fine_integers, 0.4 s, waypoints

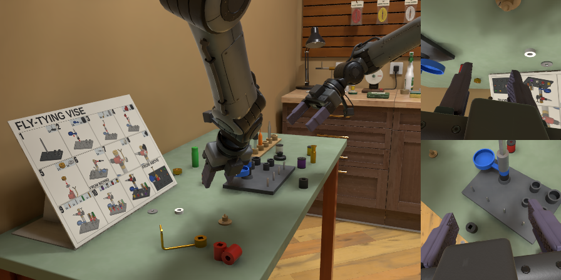R 153 -257 174, 61 46 -64, 60 -80 0, 94. L 317 65 99, 39 -49 -78, 75 66 -4, 48. Base. Camera 58 954 424, 29 -93 -24, -96 -29 -3
15296,-25683,17396,-24881,-8325,-11633,9400,31717,6483,9886,10179,22962,-4156,4835,0,0,0

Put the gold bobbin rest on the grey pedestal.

15323,-25691,17395,-24882,-8321,-11639,9400,31839,15967,7894,5001,24796,-1926,4835,0,16,-2
